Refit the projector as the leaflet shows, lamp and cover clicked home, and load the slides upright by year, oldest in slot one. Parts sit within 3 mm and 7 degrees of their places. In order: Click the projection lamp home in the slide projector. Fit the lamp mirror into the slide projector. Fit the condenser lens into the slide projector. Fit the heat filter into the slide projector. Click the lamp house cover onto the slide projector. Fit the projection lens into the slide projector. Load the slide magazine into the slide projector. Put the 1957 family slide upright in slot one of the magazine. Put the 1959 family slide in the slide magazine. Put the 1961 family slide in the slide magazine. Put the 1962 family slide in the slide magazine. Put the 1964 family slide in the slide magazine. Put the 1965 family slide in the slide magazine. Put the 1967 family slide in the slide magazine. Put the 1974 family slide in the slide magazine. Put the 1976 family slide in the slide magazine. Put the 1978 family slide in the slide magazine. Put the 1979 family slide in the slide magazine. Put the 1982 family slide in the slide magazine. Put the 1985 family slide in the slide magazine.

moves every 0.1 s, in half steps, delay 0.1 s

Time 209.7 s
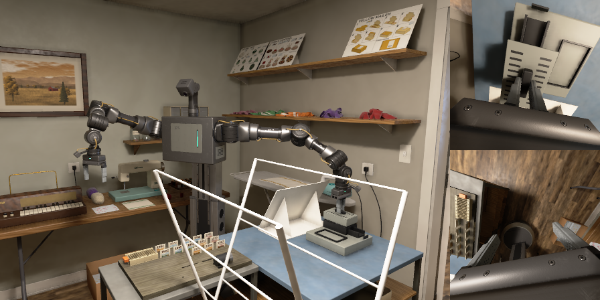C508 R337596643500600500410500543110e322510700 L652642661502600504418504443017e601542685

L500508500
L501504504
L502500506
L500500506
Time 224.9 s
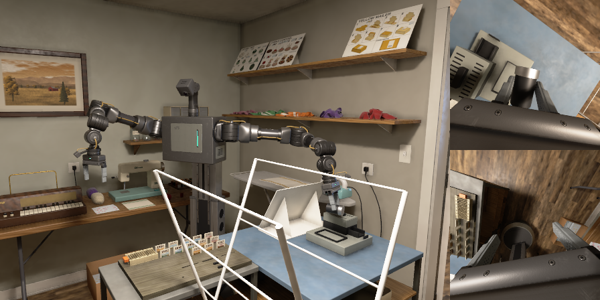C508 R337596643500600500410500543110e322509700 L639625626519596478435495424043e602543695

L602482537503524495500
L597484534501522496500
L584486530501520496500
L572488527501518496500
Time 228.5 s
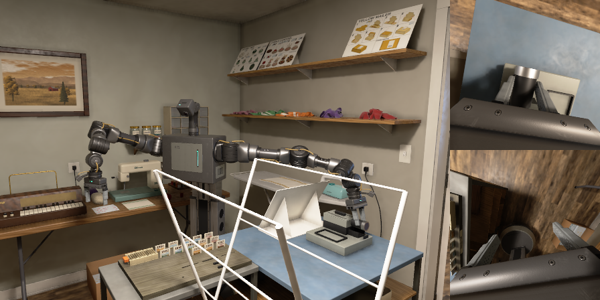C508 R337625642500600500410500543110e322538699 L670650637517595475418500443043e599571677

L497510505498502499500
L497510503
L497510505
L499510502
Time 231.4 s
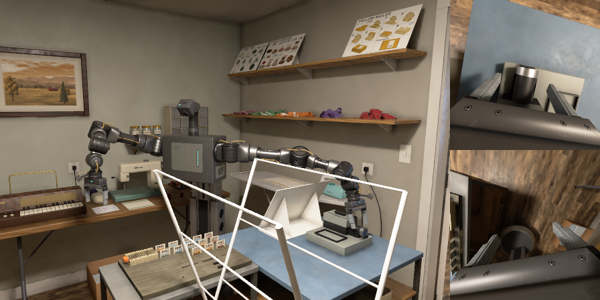C508 R337625642500600500410500543110e322538699 L670651638517595474417500444095e600572681

L445424489506492513500
L403462480508486521500
L378486475510482526500
L372490475510482528500e501474525
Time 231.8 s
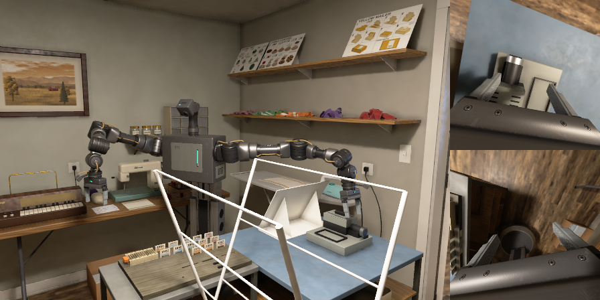C508 R337625643500600500410500543110e322538699 L657638636511597479422495438095e601562686

L374492476511482530500e497468505
L370492475509480531500e496464501
L367492474507478531500e495464506
L368494476507478531500e495470506
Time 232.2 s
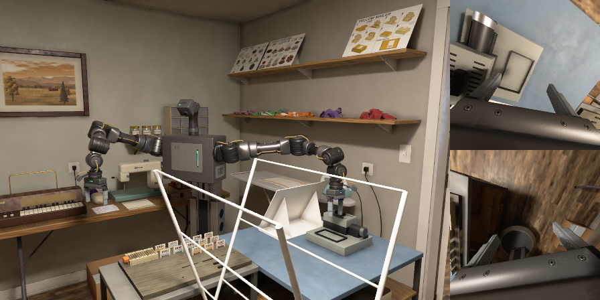C508 R337625642500600500410500543110e322538700 L632637631494599486433486428095e601556690

L372494475506478529500e497480503
L371494473506476527500e499492504
L372494475505478524500e502506508
L372496475504478522500
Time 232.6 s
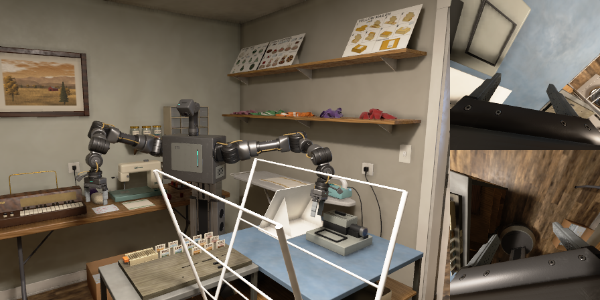C508 R337625642500600500410500543110e322539700 L604635626478597488450478416095e600552691

L372496475504478520500
L373498472503478518500
L373500472504478515500
L374502474506480513500
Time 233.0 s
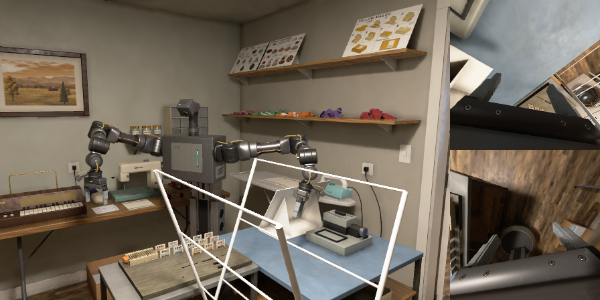C508 R337625643500600500410500543110e322539699 L582635622470594486464475410095e601555692

L374502474507480510500
L376502474507482508500
L378502475506482507500
L378504475506482507500e485528434
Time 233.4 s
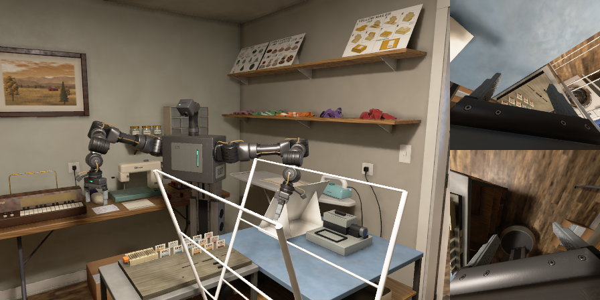C508 R337625643500600500410500543110e322539700 L555635616466593486479478405095e600560682

L378504475508482506500e482530424
L378504475507484504500
L383504476507484504500
L379504477508484506500
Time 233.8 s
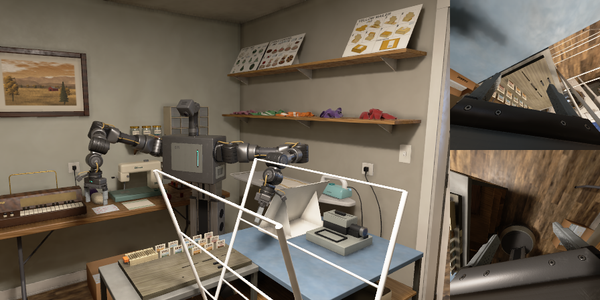C508 R337625642500600500410500543110e322539700 L531636611465593487491483402095e595566666

L379504477508482506500
L381504476506482507500
L380504475506484507500
L380504475506484507500e431518406
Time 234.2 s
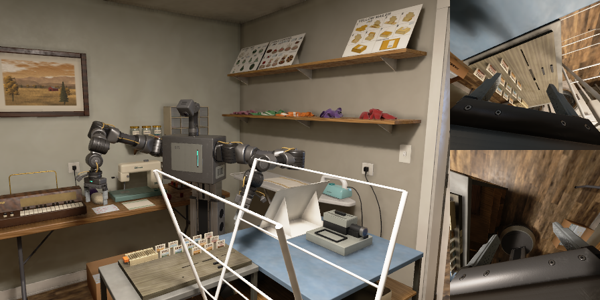C508 R337625642500600500410500543110e322539700 L507637607463592487504488401095e584571647

L378504475506484507500e421516406
L378504475506482505500e414512411
L379504477506482505500
L381502476505484503500
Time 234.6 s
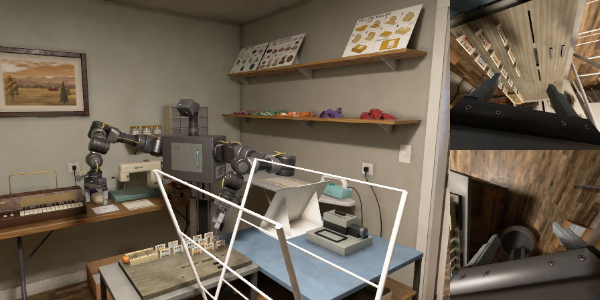C508 R337625642500600500410500543110e322538699 L485638603461591487515492401095e572574633

L383504478506484498500
L381504478507482496500e377486428
L381502478506480492500e364462433
Re500502500 L383502478507480488500e354446443
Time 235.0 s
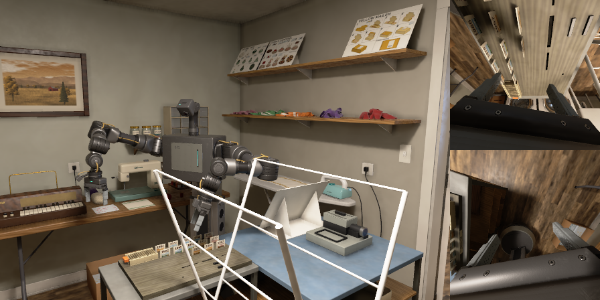C508 R337625642500600500410500543110e322538699 L461639598464592487526497404095e549575617

L384502480508482485500e343448456
L384500480510480483500e333444470
L387500483510480478500e325442486
L387502485512480476500e316438506
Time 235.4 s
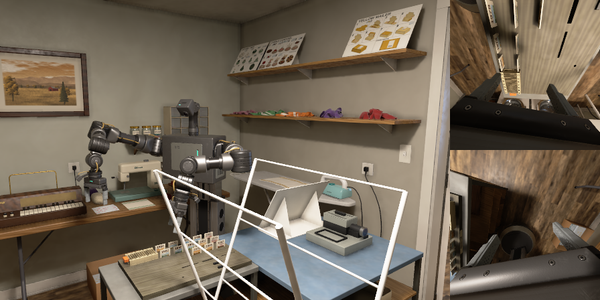C508 R337625642500600500410500543110e322539700 L438640594476597489539499408095e518564608

L387502483514480477500e312446526
L389504482514480477500e307472544
L402522487511482480500e320508555
L418544491510484485500
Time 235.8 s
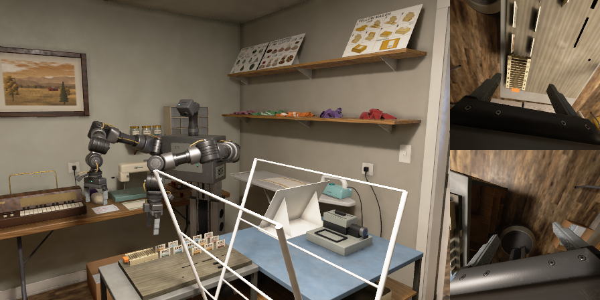C508 R337625643500600500410500543110e322539700 L416640591494600496551500414095e480555613

L450564494505490490500
R502498499 L476570497503496495500
L496564499
L502550499
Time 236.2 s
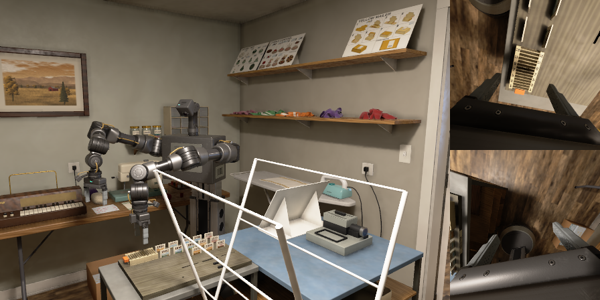C508 R336625643500600500410500543110e322539700 L406652590501600500556500417095e456564623

L502528499
hold
hold
hold
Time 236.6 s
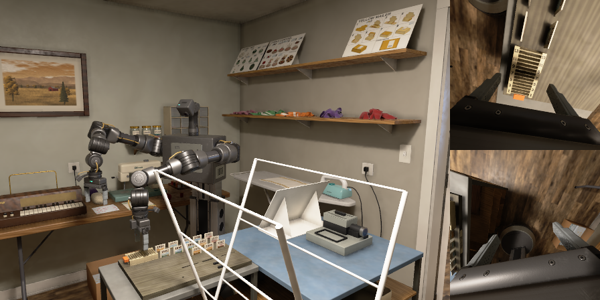C508 R337625642500600500410500543110e322539700 L406657590500600500556500417095e455569624

hold
hold
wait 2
L502500499
hold
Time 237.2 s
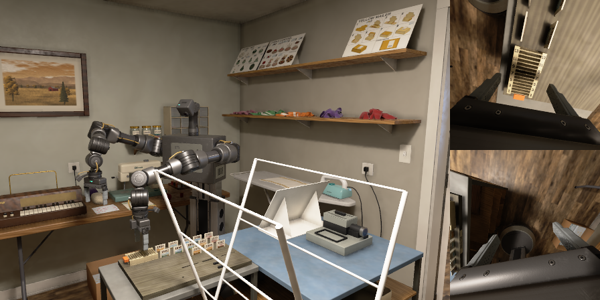C508 R337625643500600500410500543110e322539700 L406657590500600500556500417095e455569624

hold
hold
L500518500
L498538501
L498554501
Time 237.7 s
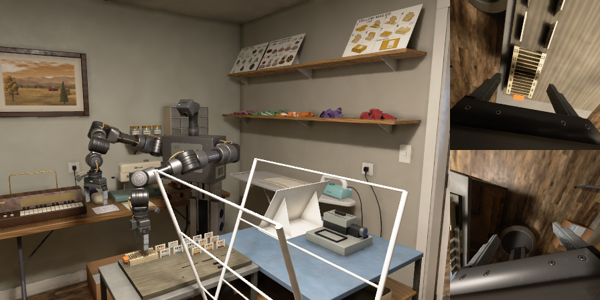C508 R337625643500600500410500543110e322539700 L407658590500600500556500417095e455569624

L498554499501502502500
L498546499
L499534498
L500518500
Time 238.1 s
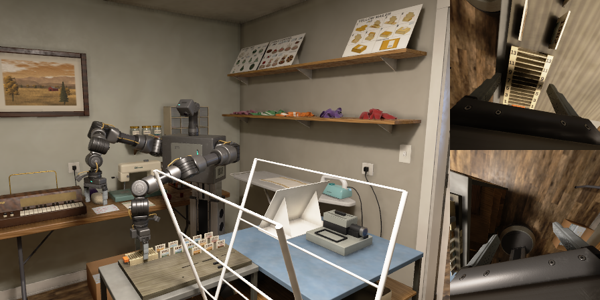C508 R336625642500600500410500543110e322539700 L406669590500600501555501417095e452577626

hold
hold
hold
L500500500500500500472
hold
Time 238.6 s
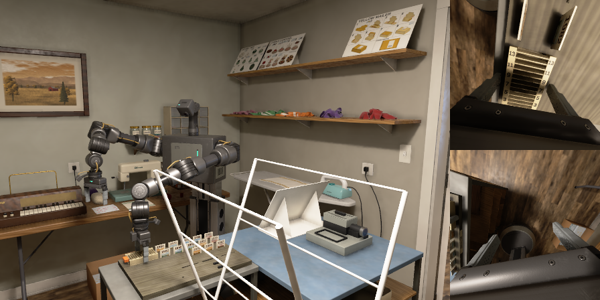C508 R337625643500600500410500543110e322539700 L406671590499600500555501417095e452579626

L500500500
hold
hold
hold
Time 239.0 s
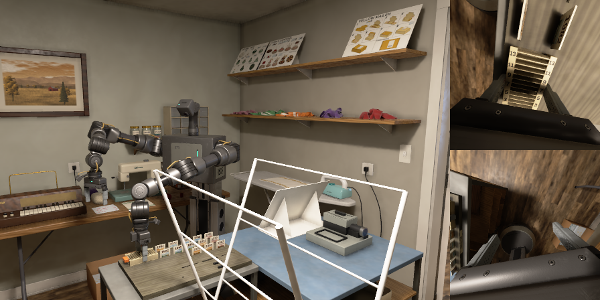C508 R337625642500600500410500543110e322539700 L406671590500600500555501417073e452579627

L500498500500500500492
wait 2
R500496500 L500496500
R501486502e500486500 L500486500e502482499
R501470502e500470500 L501470502e502466499
R501454502e500454500 L501454502e502452499
R502444501e500448500 L502442501e503446497
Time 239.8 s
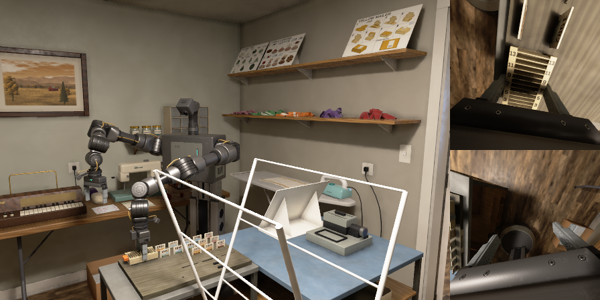C508 R336621643500600500410500543110e322533700 L406667590500600500555501417073e452574626

R502438499e502446501 L502438499e503442497
R502444499e502448501 L500444500e501446498
R500454500e500454500 L501454502e500454500
R501456502e500456500 L501454502e500454500
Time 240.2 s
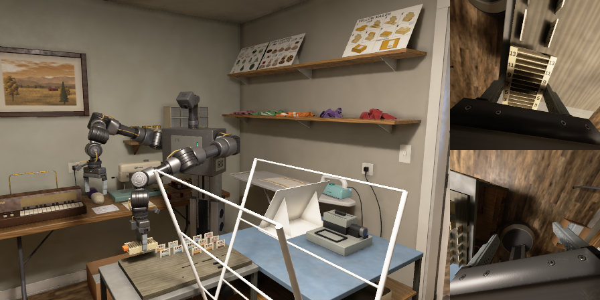C508 R337609643500600500410500543110e322523700 L406656590500600500556501417073e452563626

R500454500e500454500 L500452500e500454500
R500454500e500454500 L500454500e498454501
R500456500e500454500 L500454500e498454501
R501458502e500458500 L501458502e498458501
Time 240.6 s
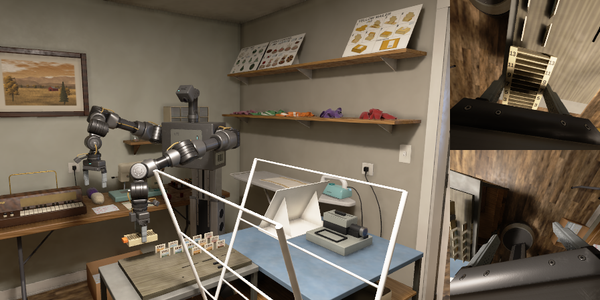C508 R337602642500600500410500543110e322516700 L406648590500600500555501417073e452556626

R500466500e498462499 L500466500e497464503
R500482500e498476499 L500482500e497480503
R500494500
L500500500
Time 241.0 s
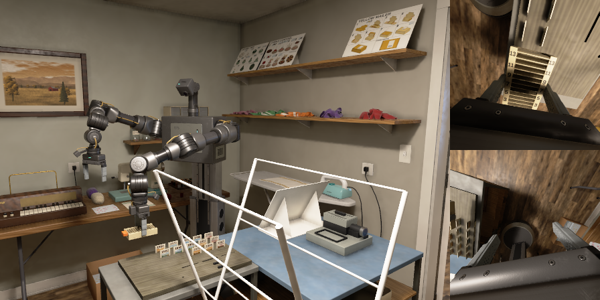C508 R337595642500600500410500543110e322509700 L406641590499600501556501417073e452549627

hold
hold
hold
L526498505500504500500
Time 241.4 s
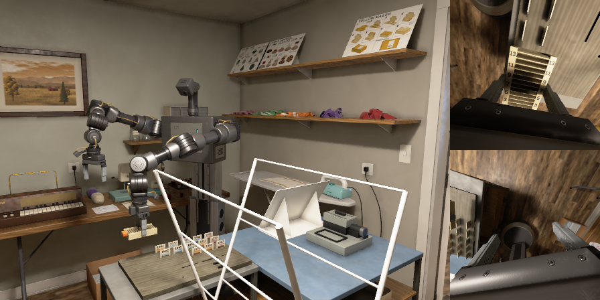C508 R337595642500600500410500543110e322509700 L406641590500600501555501417073e452549626

L552500508500510500500
L584500509500516500500
L602502514500520500500
L615500516501520502500
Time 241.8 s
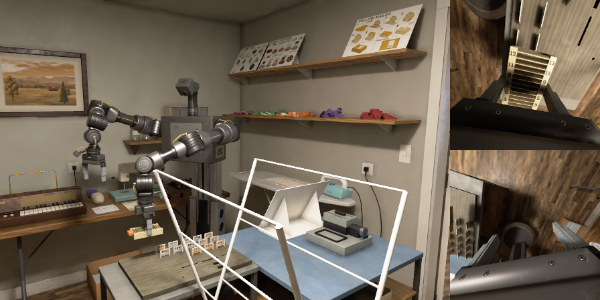C508 R336595643500600500410500543110e322509700 L415642591500600500550500414073e464546619

L618500520502522501500e628478459
L618500520502522499500e621476473
L616502518502522499500
L618502518502522499500
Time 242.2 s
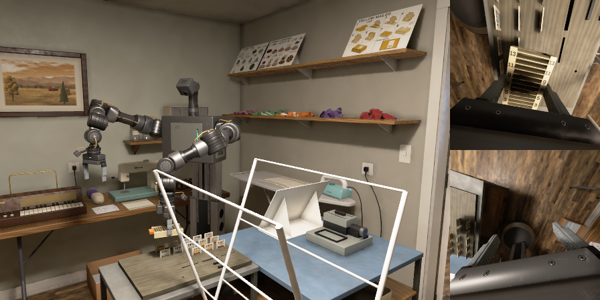C508 R337595642500600500410500543110e322509700 L438642594499600500537500407073e489542609

L618502518502522499500
L620502517500522500500
L620502517500522500500e610488507
L618502518502524499500e606488513
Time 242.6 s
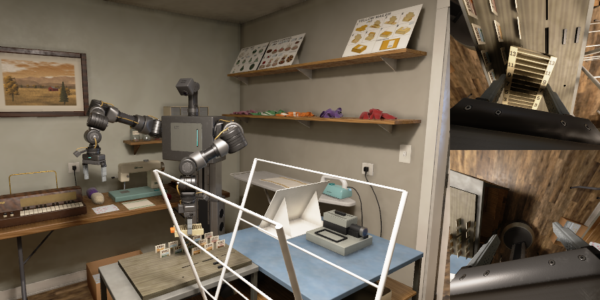C508 R337595642500600500410500543110e322509700 L461643597499600500522501403073e512540608

L616502518502522499500e606490519
Re500502500 L618502518502522499500e615506531
L617502516500522500500
L618502518500522500500
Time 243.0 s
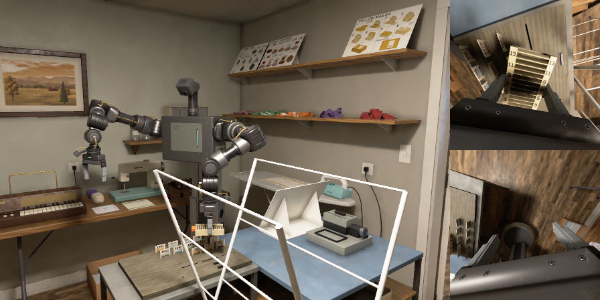C508 R336595643500600500410500543110e322509700 L488643601499600501504501400073e540540613

L618502518500522500500
Re500500500 L618502518502522499500e605510559
L618502518502522499500
L618502518500522500500
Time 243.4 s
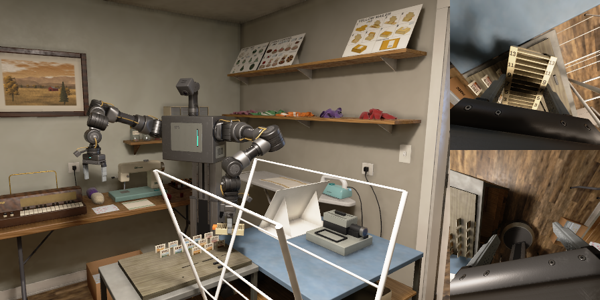C508 R337595643500600500410500543110e322509700 L511644604499600502489502401073e561541624

L617502516500522500500
L618502518500522500500
L616502518500522500500
L616502518500522500500
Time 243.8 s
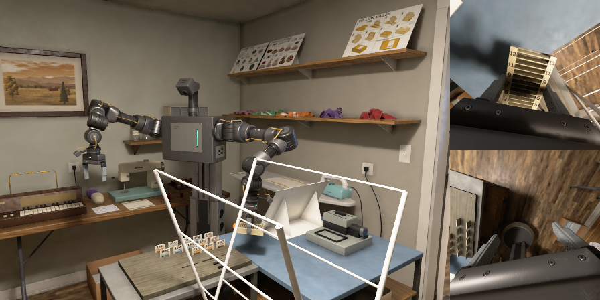C508 R337595643500600500410500543110e322509700 L532644606499600502476502403073e574541635

L615502516500522500500
L618502518500522500500
L618502518499524498500
L618502518501524498500
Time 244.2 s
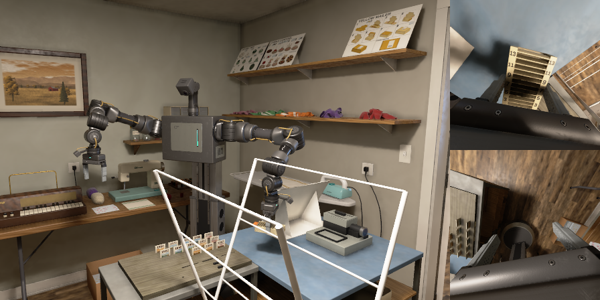C508 R337595643500600500410500543110e322509700 L555645610499600503461502408073e586542649

L616502520499522498500
L614504525500522500500
L615504531500522500500
L613506536500522500500
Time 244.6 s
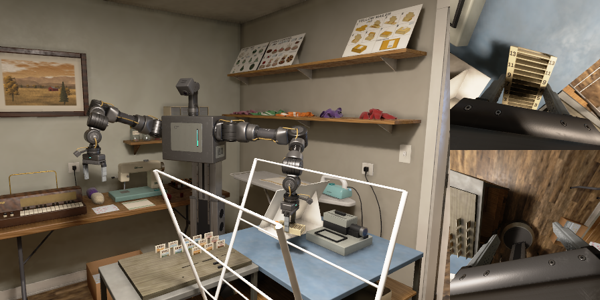C508 R337595642500600500410500543110e322509700 L579646613499600503447502415073e593543661

L612506540499522498500
L609508545499524498500
L604508551502524499500e510504535
L602508556502522499500
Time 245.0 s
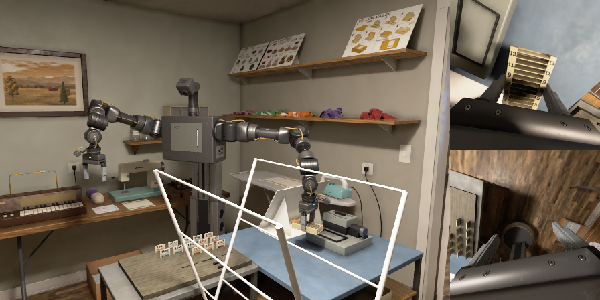C508 R337595643500600500410500543110e322509700 L601647621500600503434502425073e596542669

L603510560500522500500
L598510559499522498500
L591512555499520498500
L572522541499516498500
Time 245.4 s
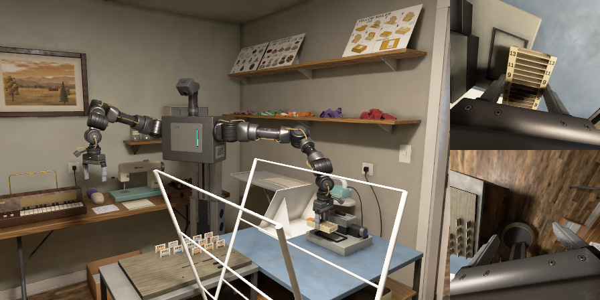C508 R337595643500600500410500543110e322509700 L622649632500600504423503436073e598542674

L550534529499512498500e492504471
L525540516e489506462
L508534506
L500522500500500500500
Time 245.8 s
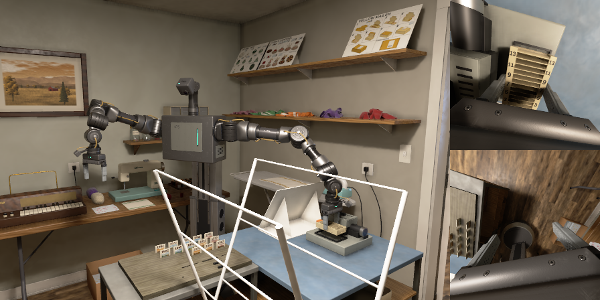C508 R337595642500600500410500543110e322508699 L633656639501600504418503443073e596544667

hold
hold
hold
hold
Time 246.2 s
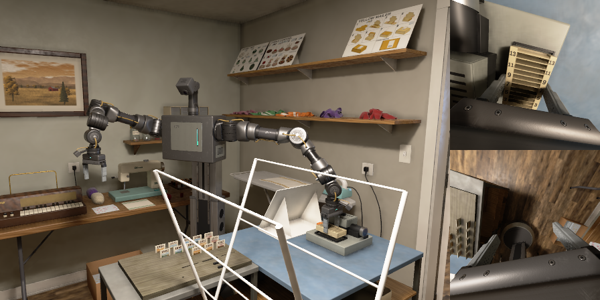C508 R337595643500600500410500543110e322508699 L633658638501600504418503443073e595544666

hold
hold
L500500500
L499506502
L498510501502500499500
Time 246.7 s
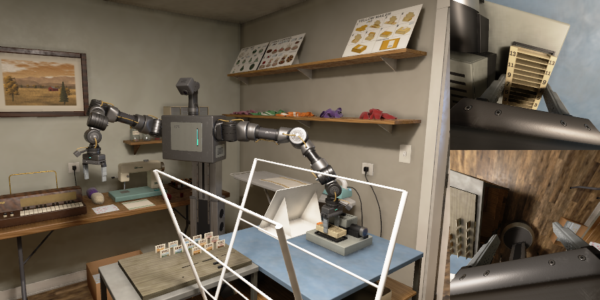C508 R337595643500600500410500543110e322508699 L633659638501600504418503443073e595544665

L496512501502502499500
L497510497
L499506496
hold
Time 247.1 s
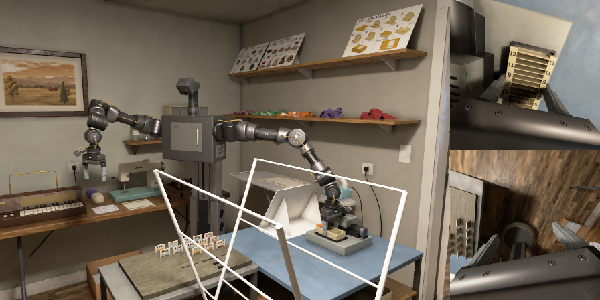C508 R337595642500600500410500543110e322508699 L633661638501600505417504444073e593545662

L499500498
L499500498498500501500
L499502498
L499502498496500501500
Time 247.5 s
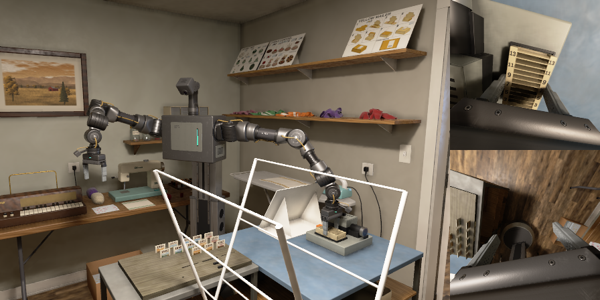C508 R337595643500600500410500543110e322508699 L633661638501600504418503444073e593545662

hold
hold
L500502500498500501500
L500504500496500501500
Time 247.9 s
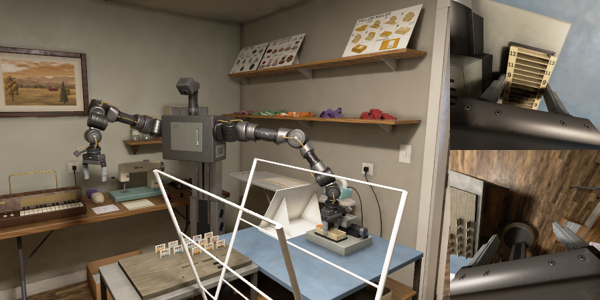C508 R337595643500600500410500543110e322508699 L633661638500600503418502443073e593545662

hold
L500508500498502499500
L498512501
L499514502
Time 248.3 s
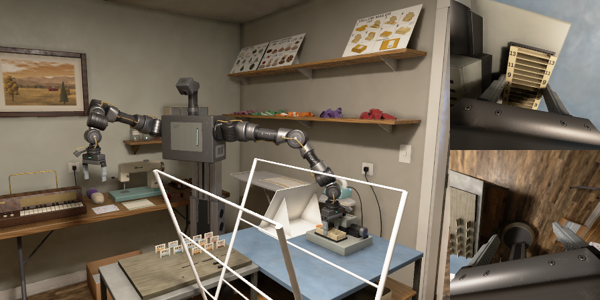C508 R336595643500600500410500543110e322508699 L633662638499600502417500444073e593546661

L498510501498500499500
L500500500500500500500
L500500500500500500500
hold
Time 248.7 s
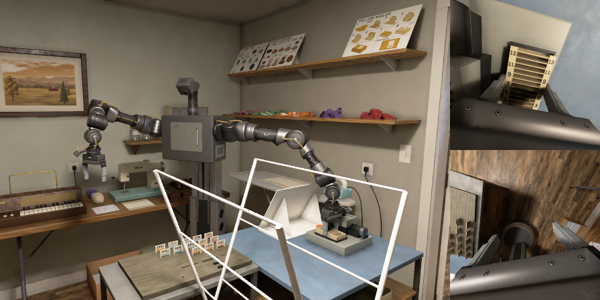C508 R337595643500600500410500543110e322508699 L633662638499600502417500444073e593546661

hold
hold
hold
hold
L500500500498500499500
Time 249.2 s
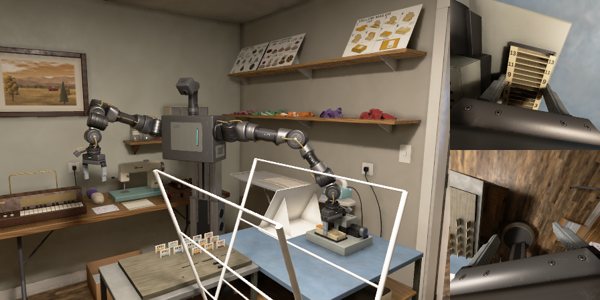C508 R337595643500600500410500543110e322508699 L633662638499600501417500444073e593545661

L501500498
hold
hold
L501502498498500499500
L501502498496500499500
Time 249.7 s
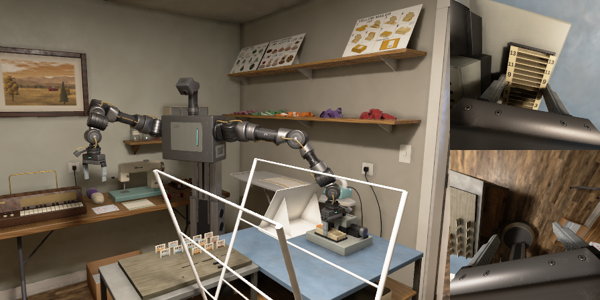C508 R337595643500600500410500543110e322508699 L633662638500600501417500443073e593545662

L501502498495500497500
hold
L500502500498500499500
L500502500498500499500
